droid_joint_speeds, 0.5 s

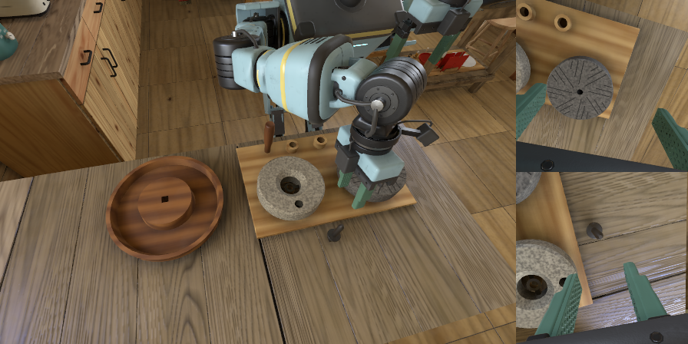R joints 141 27 -91 61 96 -97 125, 652 -224 222, 20 0 -98, 98 0 20, 45. L joints 156 7 -84 74 -56 108 -105, 432 -5 327, 0 0 -100, 0 100 0, 110. Torso joints 380. Base. Camera 818 -470 634, -52 17 -84, 26 96 3

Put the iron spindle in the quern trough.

[-0.24, -0.27, -0.02, -0.50, 0.02, -0.09, -0.22, 0.59, 0.00, 0.00, 0.00, 0.00, 0.00, 0.00, 0.00, 0.00, 0.000, 0.000, 0.000, 0.000]
